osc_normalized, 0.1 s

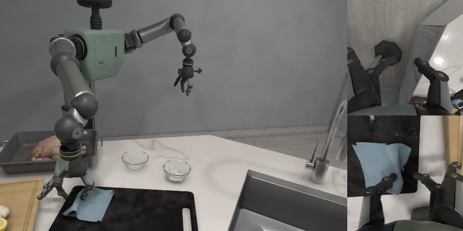R 583 -637 44, -2 0 -100, -87 -50 1, 36, tips 0 -27 145, 23 95 135, 0 26 147, -23 98 133. L 543 195 202, 0 1 -100, 79 -61 0, 40, tips 0 30 145, 23 -103 129, 0 -28 147, -23 -102 129. Camera 1136 -1055 593, -43 82 -37, 87 49 7

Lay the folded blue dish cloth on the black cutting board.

[-0.014, -0.011, 0.004, -0.012, 0.023, 0.002, 0.43, 0.000, 0.000, 0.000, 0.000, -0.011, 0.006, 0.000, 0.000, 0.000, 0.000, 0.000, 0.000, 0.000, 0.000, 0.000, 0.000, 0.000, 0.000, 0.36, 0.000, 0.000, 0.000, 0.000, 0.000, 0.000, 0.000, 0.000, 0.000, 0.000, 0.000, 0.000]
